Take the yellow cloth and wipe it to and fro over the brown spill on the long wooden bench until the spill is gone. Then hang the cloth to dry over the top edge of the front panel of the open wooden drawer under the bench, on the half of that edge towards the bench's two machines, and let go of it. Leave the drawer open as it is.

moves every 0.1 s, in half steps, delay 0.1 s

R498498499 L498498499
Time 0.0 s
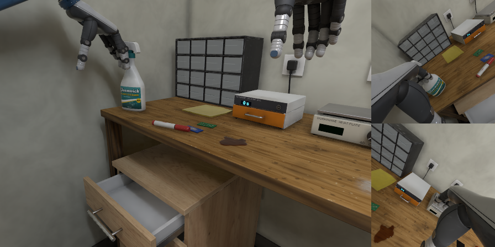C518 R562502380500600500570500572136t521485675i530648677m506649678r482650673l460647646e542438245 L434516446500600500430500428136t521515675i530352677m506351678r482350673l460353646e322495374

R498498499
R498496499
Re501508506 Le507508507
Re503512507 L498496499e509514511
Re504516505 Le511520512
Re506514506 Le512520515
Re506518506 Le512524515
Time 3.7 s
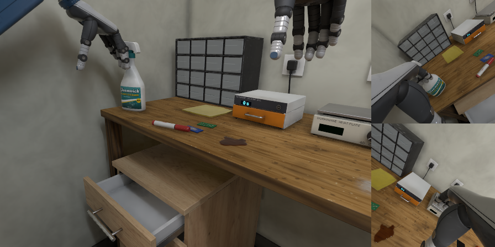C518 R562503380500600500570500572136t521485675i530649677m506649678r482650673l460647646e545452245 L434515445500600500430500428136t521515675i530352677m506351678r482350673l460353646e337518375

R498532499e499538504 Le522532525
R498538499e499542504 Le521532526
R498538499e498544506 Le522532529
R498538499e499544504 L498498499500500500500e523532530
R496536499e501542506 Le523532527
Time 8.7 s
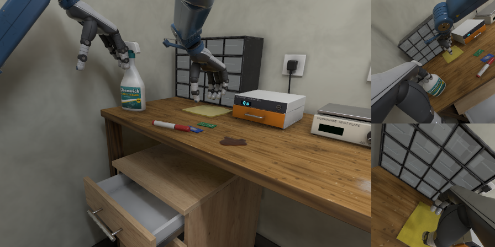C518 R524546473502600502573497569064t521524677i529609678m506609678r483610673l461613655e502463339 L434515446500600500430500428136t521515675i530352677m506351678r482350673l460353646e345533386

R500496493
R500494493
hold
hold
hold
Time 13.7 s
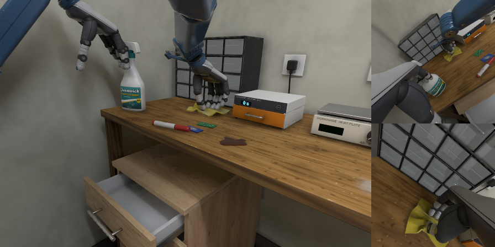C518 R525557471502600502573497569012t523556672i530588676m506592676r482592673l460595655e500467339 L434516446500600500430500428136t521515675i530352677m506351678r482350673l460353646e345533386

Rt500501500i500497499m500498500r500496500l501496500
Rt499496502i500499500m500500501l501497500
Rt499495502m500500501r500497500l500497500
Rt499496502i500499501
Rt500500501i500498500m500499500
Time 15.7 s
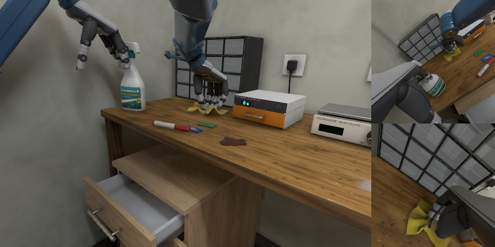C518 R525557471502600502573497569000t523562673i530583677m506581676r482580673l461582655e500467339 L434516446500600500430500428136t521515675i530352677m506351678r482350673l460353646e345533386

R498498496t502518493
R498494496
R498486496i499485495m500495498r500499500
R499478494l500499500
R499470494
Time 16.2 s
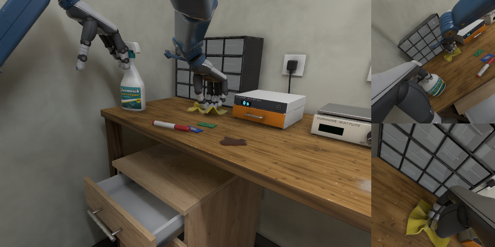C518 R525556471502600502573497569000t523562673i529583678m506580676r482579673l461582655e501467338 L434516446500600500430500428136t521515675i530352677m506351678r482350673l460353646e345533386

R497464493m501495499r500499500
R497458491t502518492
R498452489m500495498
R496452488i500484495l500499500
R493452488m500495498
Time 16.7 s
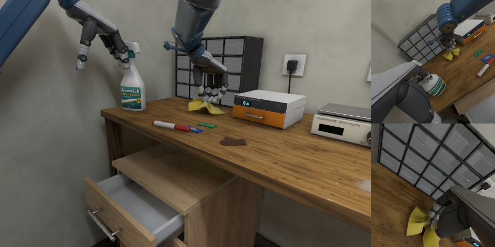C518 R525547470502600502573497569000t523562673i529583678m506579677r482577673l461581655e506464336 L434516446500600500430500428136t521515675i530352677m506351678r482350673l460353646e345533386

R492456487t502519492r500499500
R492460487
R496474488t501520492i498484494m500495498l500499500
R498486492
Rr500499500
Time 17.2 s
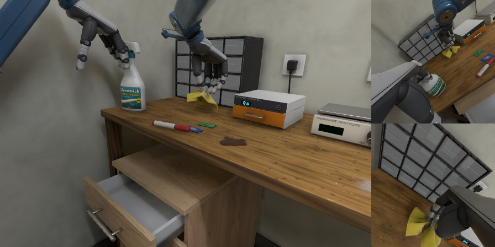C518 R523538468502600503573497569000t523562673i530582678m506578677r482576673l461579655e512459333 L434516446500600500430500428136t521515675i530352677m506351678r482350673l460353646e345533386

Ri499483494m501494498
R499496497
Rt502520492l500499500
Rt502521491
R499496497r500499500
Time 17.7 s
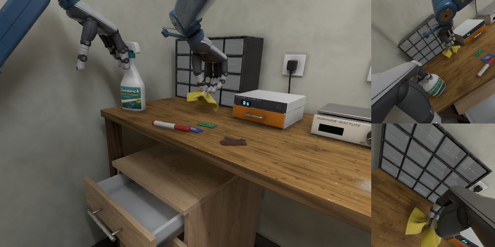C518 R523538467502600502573497569000t523562674i530582678m506578677r482576673l461579655e512459333 L434516446500600500430500428136t521515675i530352677m506351678r482350673l460353646e345533386

R498496499
hold
hold
hold
hold
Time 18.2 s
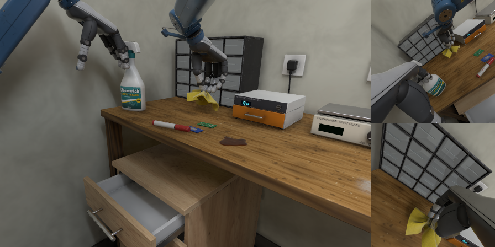C518 R523538468502600502573497569000t523562674i530582678m506578677r482575673l461578655e512459333 L434516446500600500430500428136t521515675i530352677m506351678r482350673l460353646e345533386

hold
hold
hold
hold
hold
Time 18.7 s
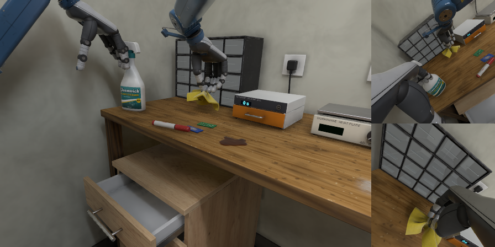C518 R523538468502600502573497569000t523562674i530582678m506578677r482575673l461578655e512459333 L434516446500600500430500428136t521515675i530352677m506351678r482350673l460353646e345533386

hold
hold
hold
hold
R493492488
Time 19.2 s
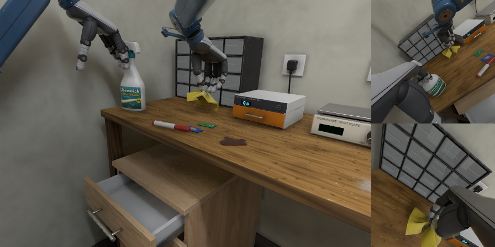C518 R523538468502600502573497569000t523562674i530582678m506578677r482575673l461578655e512459333 L434516446500600500430500428136t521515675i530352677m506351678r482350673l460353646e345533386

R488490478
R483486464
R481484453e527510470
R483482440
R491482427497498501500
